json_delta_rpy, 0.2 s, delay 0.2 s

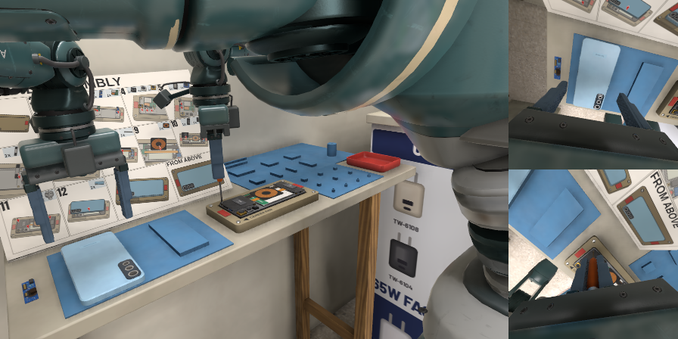R 387 114 86, 1 0 -100, 89 -46 0, 15. L 362 341 74, 0 0 -100, 1 -100 0, 92. Base. Camera -116 395 271, 77 -56 -31, -60 -80 -6

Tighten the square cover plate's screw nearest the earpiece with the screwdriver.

{"right": {"position": {"x": 0.8, "y": -0.4, "z": 1.0}, "rotation": {"roll": 0.1, "pitch": 0.4, "yaw": -5.5}, "grip": 0.00}}
